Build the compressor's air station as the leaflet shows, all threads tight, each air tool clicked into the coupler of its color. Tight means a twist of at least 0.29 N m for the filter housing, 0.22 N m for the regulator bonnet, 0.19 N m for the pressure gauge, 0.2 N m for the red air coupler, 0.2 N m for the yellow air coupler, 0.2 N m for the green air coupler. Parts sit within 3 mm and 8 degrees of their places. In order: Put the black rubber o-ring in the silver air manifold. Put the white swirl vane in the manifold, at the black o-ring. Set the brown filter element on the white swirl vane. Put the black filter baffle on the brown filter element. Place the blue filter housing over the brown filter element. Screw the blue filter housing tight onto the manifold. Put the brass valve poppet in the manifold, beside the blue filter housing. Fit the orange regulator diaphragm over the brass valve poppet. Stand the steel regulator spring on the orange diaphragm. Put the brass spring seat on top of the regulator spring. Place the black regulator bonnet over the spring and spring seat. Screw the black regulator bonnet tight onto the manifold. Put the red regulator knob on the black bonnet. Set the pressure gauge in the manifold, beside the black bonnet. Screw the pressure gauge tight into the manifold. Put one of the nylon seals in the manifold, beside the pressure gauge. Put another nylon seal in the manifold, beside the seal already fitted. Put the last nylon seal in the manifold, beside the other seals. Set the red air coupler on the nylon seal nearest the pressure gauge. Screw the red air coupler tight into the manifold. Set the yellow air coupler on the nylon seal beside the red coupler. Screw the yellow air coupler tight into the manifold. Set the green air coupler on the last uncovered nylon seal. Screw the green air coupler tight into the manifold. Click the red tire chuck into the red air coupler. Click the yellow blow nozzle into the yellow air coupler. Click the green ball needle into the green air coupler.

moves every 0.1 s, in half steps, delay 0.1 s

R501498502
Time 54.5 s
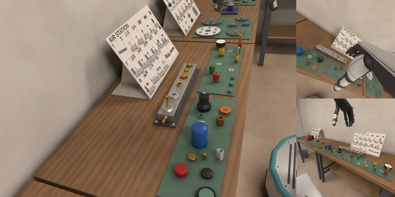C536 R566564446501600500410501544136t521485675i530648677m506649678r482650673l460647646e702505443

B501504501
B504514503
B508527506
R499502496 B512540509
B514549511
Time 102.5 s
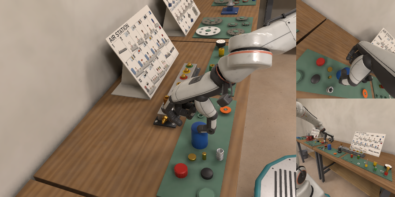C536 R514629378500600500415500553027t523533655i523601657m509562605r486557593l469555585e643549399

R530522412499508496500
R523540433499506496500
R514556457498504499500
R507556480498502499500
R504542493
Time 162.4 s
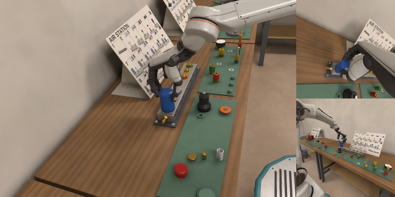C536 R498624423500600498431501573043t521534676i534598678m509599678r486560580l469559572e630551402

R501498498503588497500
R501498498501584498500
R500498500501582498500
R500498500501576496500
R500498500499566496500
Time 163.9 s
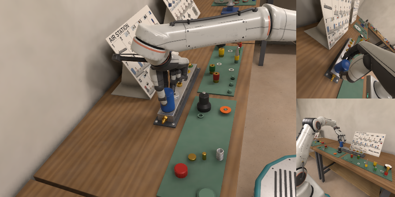C536 R498625424501600499525500597054t521529676i534604678m509604678r486559581l469558573e596569397

R504496499499432502500l501499504
R504494499499424502500r500500503l501500503
R504494501499418504500r500500503l501500502
R504496501499412504500r500500503l500500502
R504496499499414504500r500500503l500500502
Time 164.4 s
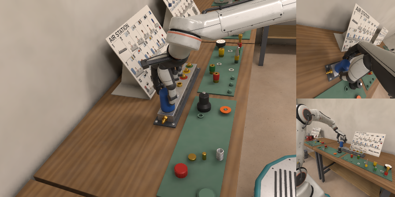C536 R498625423503600499457502590056t521528676i534605678m509605678r486558589l470556580e618555400

R504494501499422504500r500500503l500500502
R504496501499428504500r500500503l501500502
R503496503497434505500l501500503
R503496503497442505500
R503494503497446505500
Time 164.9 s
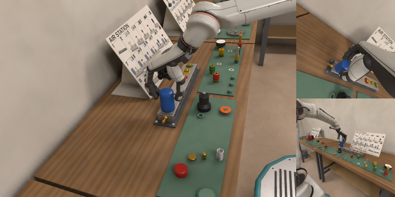C536 R498625423503600500409502541056t521528676i534605678m509605678r486558593l470556584e632551404

R502496501499448502500
R503496503499446502500
R503498503499446502500
R501498504496446501500
R500498502496448501500
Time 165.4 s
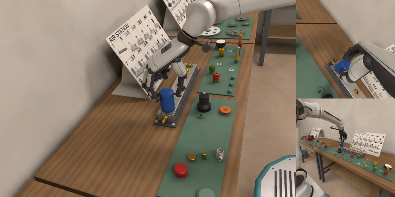C536 R499625423502600502400502492056t521528676i534605678m509605678r486558593l470556584e632551406

R500498502496444501500
R502498501498438500500
R500498502498432500500
R500498502498428499500
R500498500498422499500
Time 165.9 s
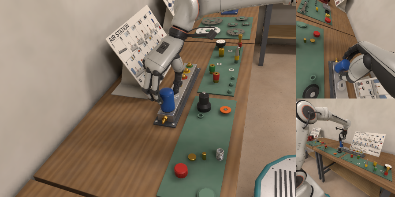C536 R499625423500600502421502438056t521528676i534605678m509605678r486558594l470556584e621555412

R500498502498418499500
R500500502497424497500
R500500502497432497500
R502500500497434497500
R501500498499450496500t500505500i499494500m500494500
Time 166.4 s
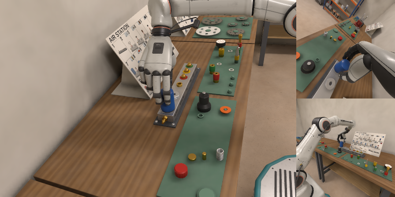C536 R499624423498600502480501402056t521528676i534605678m509605678r486558594l470556584e600568421

R500500498499474496500
R502498500499490496500i500494500m500494500
R504500501499496496500t500503500i500499500m500496500
Rt500499500i500498499m500499499
Rt501509498i499494498m500495498r500500498l500500499
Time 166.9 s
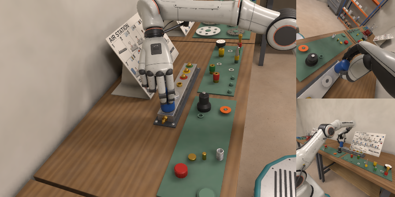C536 R499625423500600501499501400046t521532677i534600678m509599679r486558594l470556584e590578424

Rt502519496i499490498m500491497r500500496l500500496
R502498501500498500500t502523495i499488498m500488497r500500496l501501496
Rr500500496l501501496
Rr500500496l501501496
Rt501519496i499490498m499490497r500500496
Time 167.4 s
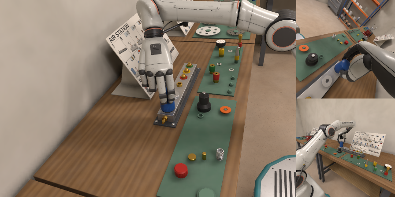C536 R499625423500600501500501400043t522534676i534598678m509598678r486558588l470557580e589578424

R502498501502514500500t501516497i499491498m499491497r500501496l500501497
R502498501502538500500t501514497i499492498m500492497r500501496l500501497
R504498501500556502500t501513498i499493499r499501496l500501497
R504498501500562502500t501512498m500493498r499501496l500501497
R504498501500568502500t502512498i499494499r499501497
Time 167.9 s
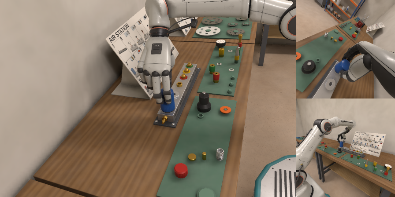C536 R499625423502600501470501405043t520534676i534598678m509598678r486558582l470558574e597570422

R504498501501578504500t503511498r500502498l500501498
R504498501501580504500i499495499m500494499r500502499
R504498501501576504500t503510498r500502499
R504498501503572503500
R506498499503568503500
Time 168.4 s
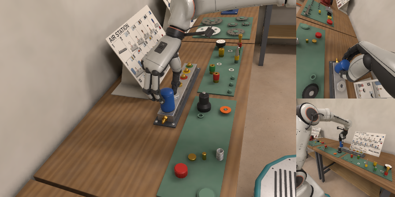C536 R498625423503600499416502446044t521533676i534598678m509599678r486561579l469559572e618556414

R504498499503562503500
R504500499502556501500
R506500499502554501500
R506500499504554501500
R504500499504552499500
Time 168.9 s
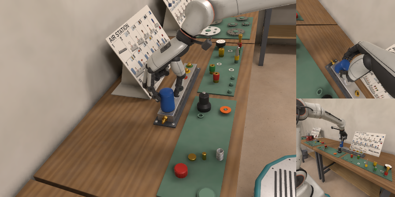C536 R498625423501600499400501499044t522534676i534599678m509599678r486561579l469559572e631551407

R503500497502552500500
R503500497502552500500
R503500497502556500500
R503500497502560500500
R501500498502564500500
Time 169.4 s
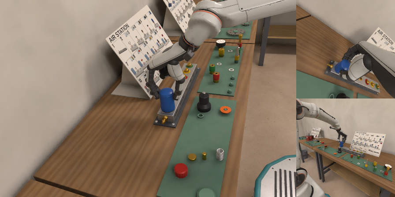C536 R498625423500600498413501549044t522534676i534599678m509599678r486561579l469559572e634550404

R501500498501570498500
R501500498501580498500
R501500498501588498500
R501500498501586496500
R500500500501584496500
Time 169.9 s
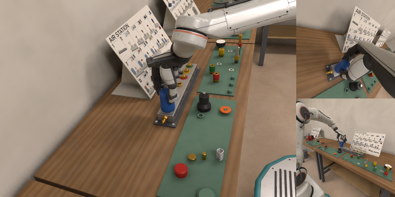C536 R498625424499600499468501595044t522534676i534598678m509598678r486561579l469559572e621554400

R500500500501578496500
R502500500501570496500
R502500500500564498500
R502500500500558498500t500508499i499496499m500496499
R500500500500538498500t500503500i500498500m500498500
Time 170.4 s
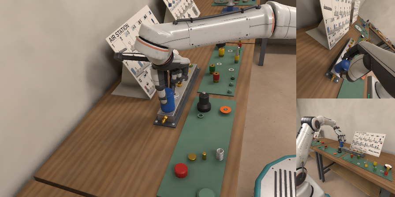C536 R498625424499600500534501594044t522533676i534598678m509598678r486561579l469559572e598567398

R500500500498518499500t500499500i500501500m500501500
R502500500498506499500i500501500
Rt501498500i500502500m500501500
R504500499500482498500t501498500i500502500m500502500
R504498501500458498500t500495500i500506500m500506500r500499501l500499501
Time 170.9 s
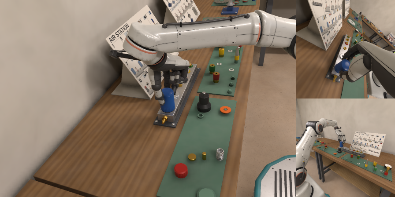C536 R498625424500600499545501589048t522531677i534600679m509601679r486561579l469559572e590573398

R504496501500444500500t500497500m500506499r500498506l501498505
R502496500500438502500i499503500m500503499r500498505l501496506
R502496500499432502500r500498509l501498507
R504494499499426504500m500499500r500500506
R504494501499418504500r500500505l501500503
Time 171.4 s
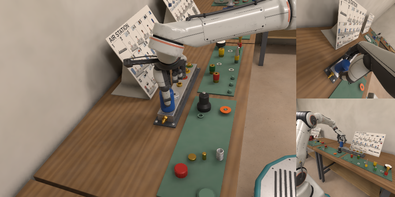C536 R498625424502600499490501599057t522528677i534605679m509606678r486558588l469556579e607561398

R504496501499414504500r500500503l501500502
R504496501499412504500r500500503l500500502
R504494501499420504500r500499502l500500503
R504494501497430505500r500499502
R504496501497434503500
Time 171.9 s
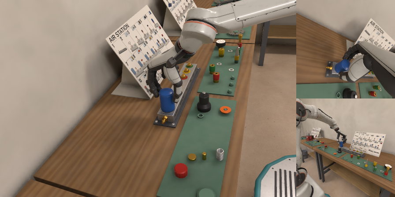C536 R498625423503600500423502563056t522528677i533605679m509605678r486558593l470556584e628552402

R504496501499440504500
R502496501499446504500
R503496503497448503500
R501496504497448503500
R501496504497448503500
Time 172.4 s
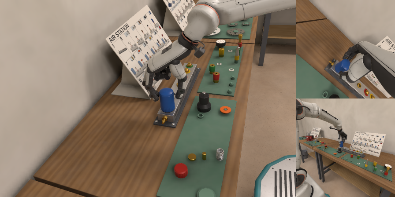C536 R498625423502600501401502514056t522528677i533605679m509605678r486557594l470556584e633550405

R502498501498446500500
R500498502498446500500
R500498502497444503500
R502498501496440501500
R503498503498434500500
